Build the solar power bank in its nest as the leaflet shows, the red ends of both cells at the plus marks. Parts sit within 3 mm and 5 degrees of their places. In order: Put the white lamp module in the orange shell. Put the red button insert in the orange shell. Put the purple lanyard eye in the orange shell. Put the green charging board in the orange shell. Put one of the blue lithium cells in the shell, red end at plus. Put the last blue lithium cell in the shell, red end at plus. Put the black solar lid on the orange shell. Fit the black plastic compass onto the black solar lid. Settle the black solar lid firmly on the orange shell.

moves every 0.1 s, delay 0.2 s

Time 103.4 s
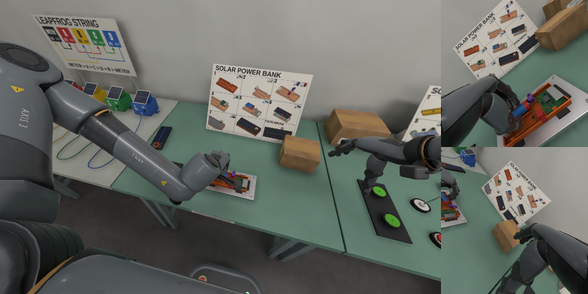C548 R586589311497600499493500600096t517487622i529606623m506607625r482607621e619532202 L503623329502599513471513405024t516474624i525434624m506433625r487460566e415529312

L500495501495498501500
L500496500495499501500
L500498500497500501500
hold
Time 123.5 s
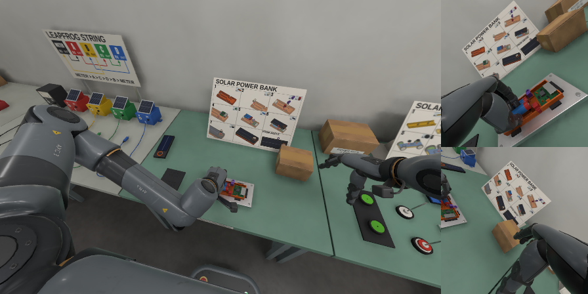C548 R586604311497600499493500600096t517487622i529606623m506607625r482607621e620531206 L501637324503598517474518405012t517468623i525440625m506440624r487458557e409557312

L500500500
L500501500
hold
L500500500
hold
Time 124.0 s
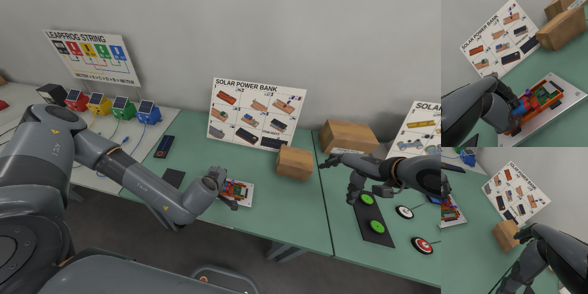C548 R586604311497600499493500600096t517487622i529606623m506607625r482607621e620531206 L501638324502599516474516405012t517468623i525440625m506440624r487458557e409556312

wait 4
Lt501491498r500499499
Lt501496499i500503499m500502499
Lt500501500i500499500m500499500r500501500
Lr500501501
Lt500501500i500498500m500498500
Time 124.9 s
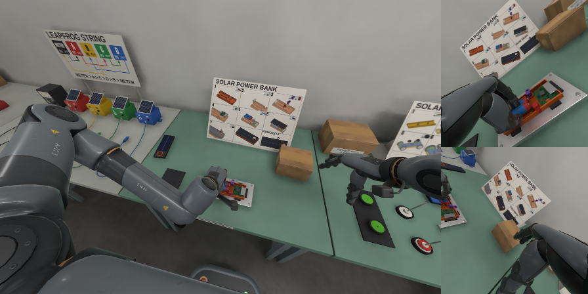C548 R586604311497600499493500600096t517487622i529606623m506607625r482607621e620531206 L501638324502599516474516405013t517469623i525440625m506440624r486457556e409556312

Lt500502500i500497500m500497500
hold
Li500497500
Lt500499500i500497501
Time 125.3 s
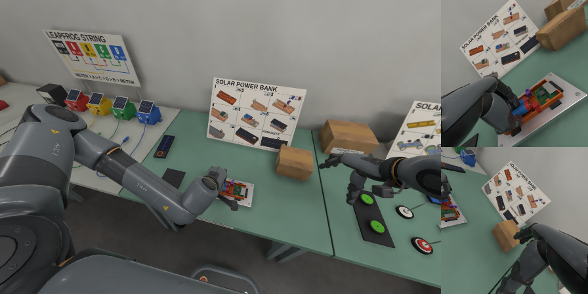C548 R586604311497600499493500600096t517487622i529606623m506607625r482607621e620531206 L501638324502599516474516405016t517470623i525439624m506437624r487458557e409556312

Lt500499500i500497501
L500499500i500497501
hold
Li500497500
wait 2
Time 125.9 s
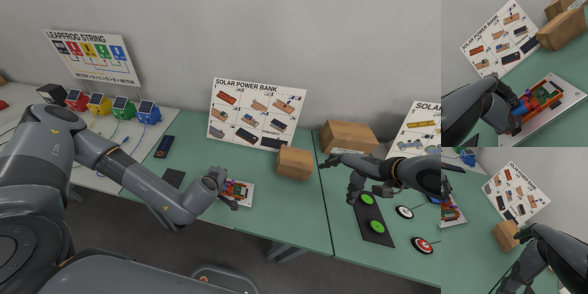C548 R586604311497600499493500600096t517487622i529606623m506607625r482607621e620531206 L501637324502599516474516405018t517471623i525436624m506436624r487458557e409556312

hold
L501498501498500500500i500499501
L501496501496501501500
L501496501495501502500i500499500m500499500r500500502
L500496501494500502500t500501500r500501505
L501497501494500501500i500500499m500499500r500501505
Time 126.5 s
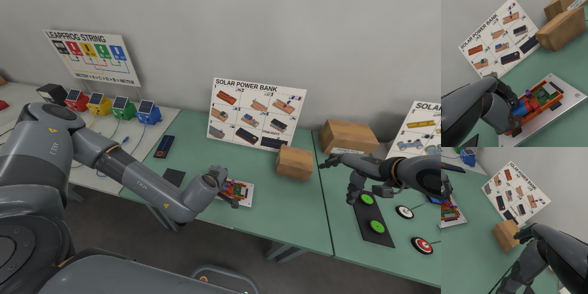C548 R586604311497600499493500600096t517487622i529606623m506607625r482607621e620531206 L501636324502599513473513405019t517471623i525434625m506436624r487458557e408555312

L501497501495500501500m500499500r500501506
Lr500501505
hold
hold
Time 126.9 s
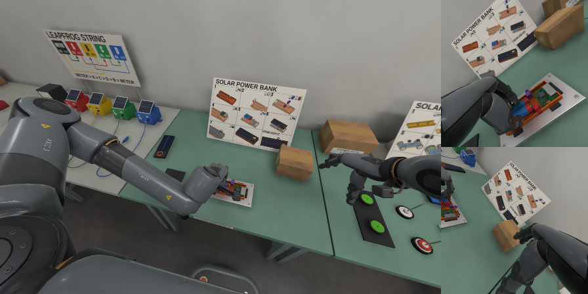C548 R586604311497600499493500600096t517487622i529606623m506607625r482607621e620531206 L501635324500600505473505404021t517471623i525434624m506435624r487459563e408552312

Lt500497500i500503500m500504500
hold
Lt500497500i500503500m500505500
Lt500497500i500503500m500505500
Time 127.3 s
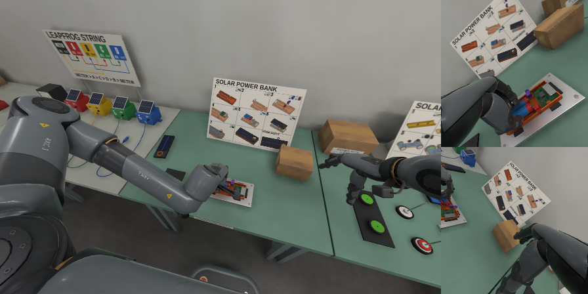C548 R586604311497600499493500600096t517487622i529606623m506607625r482607621e620531206 L501635324500600504473504404018t517470623i525435624m506436624r487460566e408552312

Li500503500m500505500
Lt500497500i500503500m500505500
Lt500497500i500503500m500505500
Li500503500m500505500
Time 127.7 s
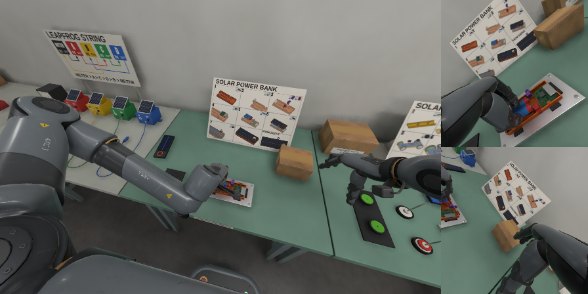C548 R586604311497600499493500600096t517487622i529606623m506607625r482607621e620531206 L501635324500600504473504404010t517467623i525439624m506442624r487460566e408552312

Lt500497500i500504500m500504500
Lt500497501m500500499
L500500500t500497501i500504501m500499500
Lt500496500i500504500
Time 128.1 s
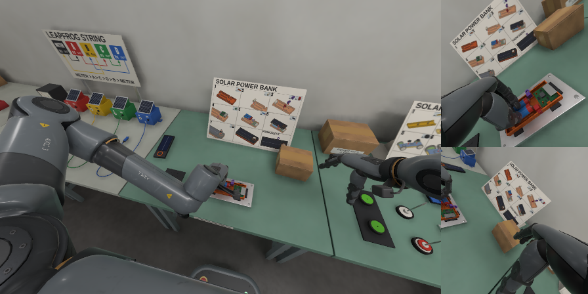C548 R586604311497600499493500600096t517487622i529606623m506607625r482607621e620531206 L501635324500600504473504404002t517464623i524443624m506447625r487460566e408552312

hold
Lt501491497i500504498m500505498r500500499
Lt502483494i499507497m500509496r500500498
Lt504474488i499512494m500513493r500500497
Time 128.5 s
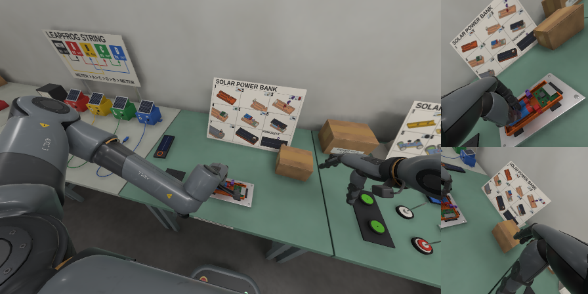C548 R586604311497600499493500600096t517487622i529606623m506607625r482607621e620531206 L501635324500600504473504404000t517460624i524447625m506446625r487460566e408552312

Lt504475488r500500497
Lt504478489i499512495r500500497
Lt503483492i499510496m500507496r500500497
L500502500t503482492r500500497
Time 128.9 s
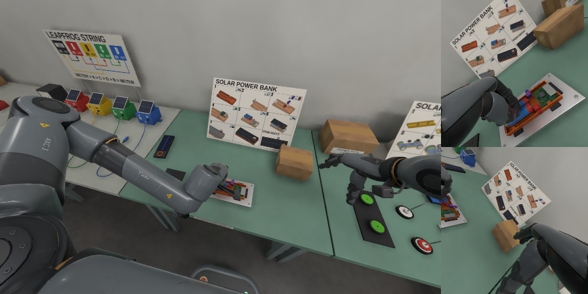C548 R586604311497600499493500600096t517487622i529606623m506607625r482607621e620531206 L501635324500600504473504404000t517455622i524447624m506451623r487460563e408552312

L500505500t503482491i499511495m500508496
L500507500t503480491i499512495r500499498
L500507500t503479490m500509495
Lt503480491m500507496
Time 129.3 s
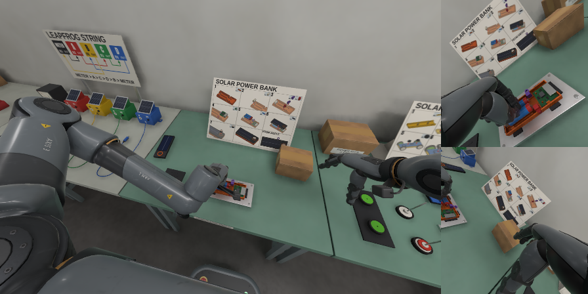C547 R586604311497600500493500600096t517487622i529606623m506607625r482607621e620531206 L502636325500600504473504404000t517455622i524447624m506451623r487460560e409552312

L500504501t503485494i499509497m500505498r500499499
L500504501t502490496i500506498m500503499r500499500
L500505501t501495498i500503499m500501500r500500501
L499505500t501497499i500502499m500499501r500500503
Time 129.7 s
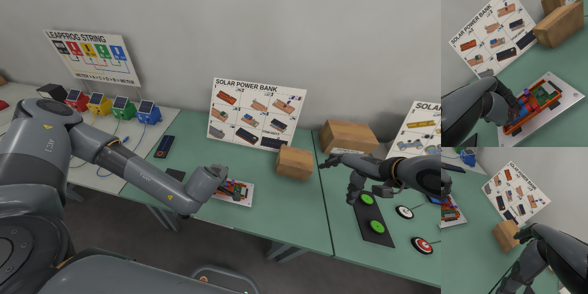C547 R586604311497600500493500600096t517487622i529606623m506607625r482607621e620531206 L502637325500600504473504404000t517456622i524447624m506452623r487459558e409553312

L499505500r500501503
L499506500m500499501
Lr500500502
L499506500
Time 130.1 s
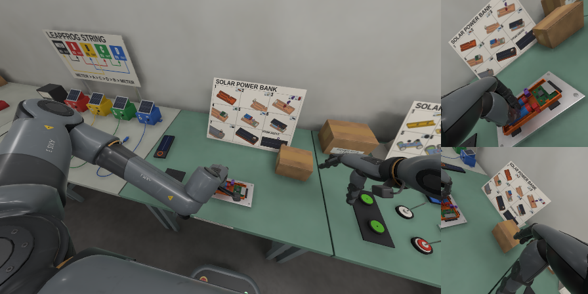C547 R586604311497600500493500600096t517487622i529606623m506607625r482607621e620531206 L502637325500600505473504404000t517458623i524447624m506452622r487459561e409554312

L499507501r500500501
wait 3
L499505500
L499502501
L497498502499501500500
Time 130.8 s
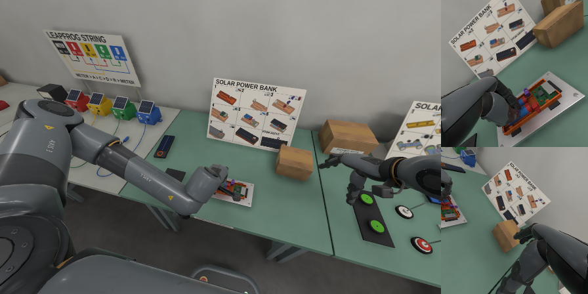C547 R586604311497600500493500600096t517487622i529606623m506607625r482607621e620531207 L502637325500600505473504404000t517458623i524447624m506452622r487459563e409554313

L495492504499503500500
L491488508500505500500t500498499i500501499m500498500r500500501
L487487511500508500500t500502500i500499500m500496500r500501503
L482491514500511500500t500510501i501492500m500489501r500501504
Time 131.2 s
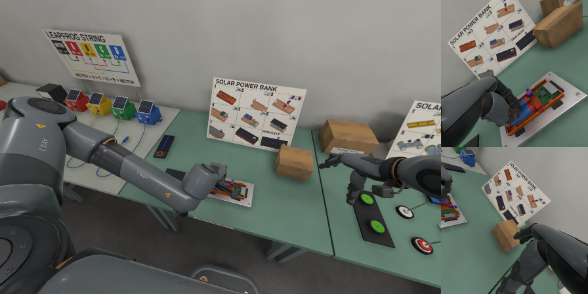C548 R586604311497600499493500600096t517487622i529606623m506607625r482607621e620531206 L500635325499600504470503405000t517457623i524446624m506450624r487459563e407552311

L479494518500513500500t500506501i500497500m500494501
L475497521500514500500t500509501i501493501m500492501
L472499523500515500500t500503500i500498500m500497500e479482476
L472499523500515499500t500508500i501493500m500492500
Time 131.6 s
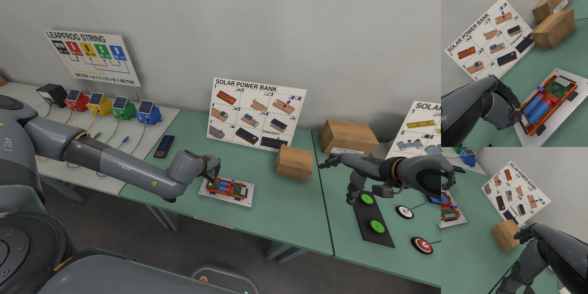C548 R586604311497600499493500600096t517487622i529606623m506607625r482607621e620531206 L493632331500600504457503410006t517464623i525441624m506442624r487460567e398545304

L473499524500514499500t500502500i500499500m500499500
L473500524500514500500t500506500i501494500m500494500
L473500524500515501500t500502500i500498500m500498500
L472500523500515500500t500508500i501492500m500493500
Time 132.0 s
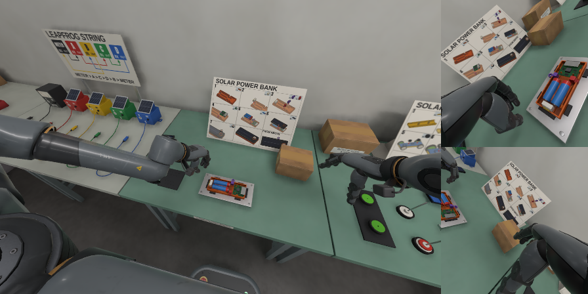C548 R586604311497600499493500600096t517487622i529606623m506607625r482607621e620531206 L480631341501600504436504423017t517470624i525436625m506436624r487460567e390538294

L474500522500513500500t500502500i500498500m500499500
L481499517500510500500t500507500i501494500m500494500
L489499510500506500500t500510500i501491500m500490500e506488504
L492500507500505501500t500515500i501485500m500485500
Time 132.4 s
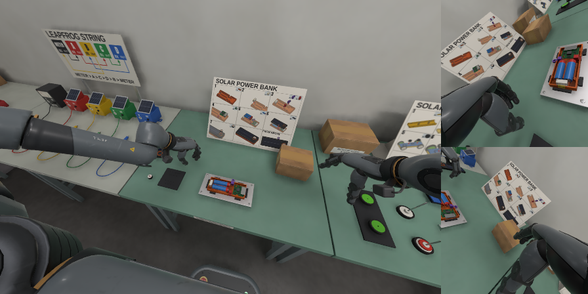C548 R586604311497600499493500600096t517487622i529606623m506607625r482607621e620531206 L469631349502600504423504437028t517475624i526431625m506431624r487460567e390532292

L491501506500504501500t500517500i502484500m500483500e509489506
L491500508500504501500e510487506
L491500507499504500500m500494500e514484508
L491499508500504501500t500500499i500501500m500501500e511489507
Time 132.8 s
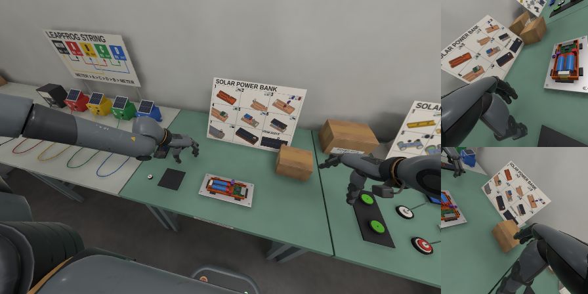C548 R586604311497600499493500600096t517487622i529606623m506607625r482607621e620531206 L465631353502600504417504444056t517489624i527417625m506417625r487460567e393526294

L489500510501506501500t500503500i500497500m500497500
L486500512500508501500
L483500512499509500500
L480500516500511500500
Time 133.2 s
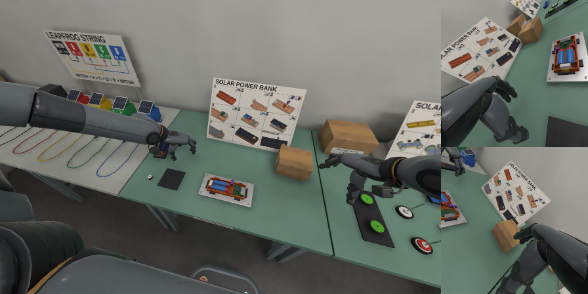C548 R586605311497600499493500600096t517487622i529606623m506607625r482607621e620531206 L459632357502600504413503451069t517496623i527411625m506410625r487460567e395525296

L477500520500513500500i500499500
L475500523500514500500
L474502524500515500500e508516514
L473504524500515500500
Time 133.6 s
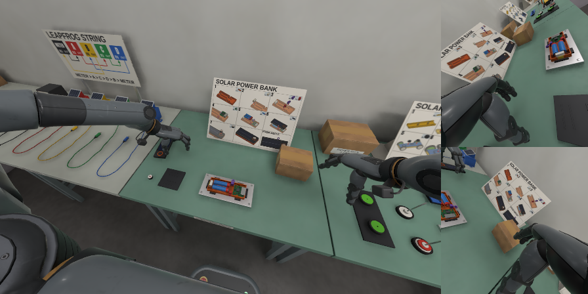C548 R586604311497600500493500600096t517487622i529606623m506607625r482607621e620531206 L450631365502600503406503467074t517498624i528408625m506408625r487460567e391534295

L473505524500515500500
L474508522500515501500
L477509520500514501500
L480508518500513501500
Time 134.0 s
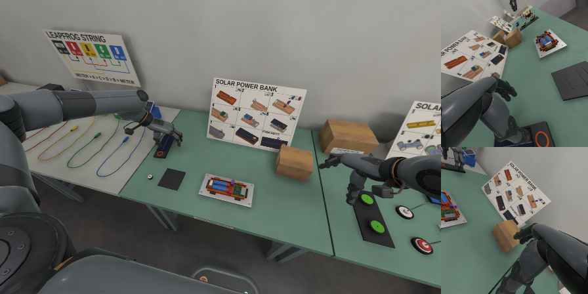C548 R586604311497600500493500600096t517487622i529606623m506607625r482607621e620531206 L440633373503600502401504486074t517498624i528408625m506408625r487460567e396542302

L483508515500512500500
L488508510500510500500
L492508506500507501500
L496505503500504501500
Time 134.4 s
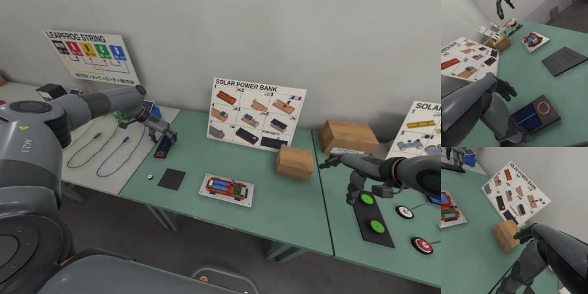C548 R586604311497600500493500600096t517487622i529606623m506607625r482607621e620531206 L430636381504600502400504506074t517498624i528408625m506408625r487460567e405553310

L498503501
L499502500e498504498
hold
hold
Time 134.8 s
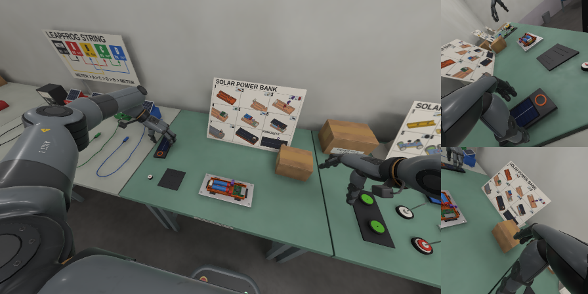C548 R586604311497600499493500600096t517487622i529606623m506607625r482607621e620531206 L428639382504600501401504514074t517498624i528408625m506408625r487460567e411557313

hold
Li500501500m500501500
L500501500t500498500
L501503500t501500500
L501504500t500498500i500501500m500501500
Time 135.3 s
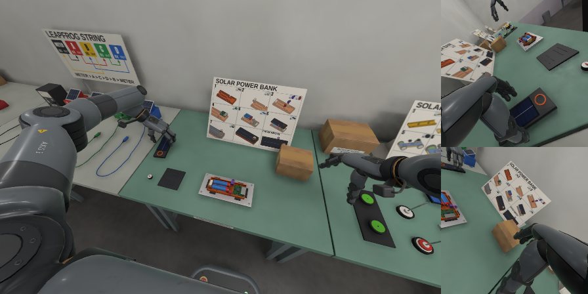C548 R586604311497600499493500600096t517487622i529606623m506607625r482607621e620531206 L428639382503600501401503513073t517498624i528409625m506408625r487460567e410557312

L500505500t500492500i500504500m500504500r500499498
L499506499t500498500i500501500m500501500r500499500
L500506499t500501500
L501505500r500500501
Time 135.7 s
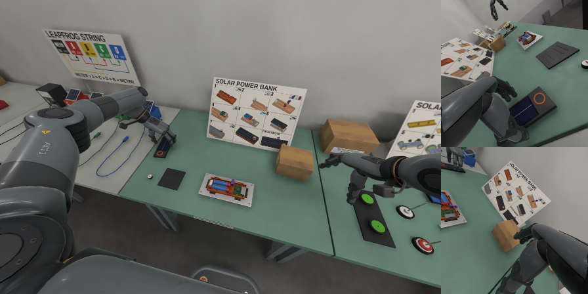C548 R586604311497600499493500600096t517487622i529606623m506607625r482607621e620531206 L428641382504600501401503513066t517494624i527411625m506411625r487460566e411558313

L501505500
L500504500
L499502500
L499501500
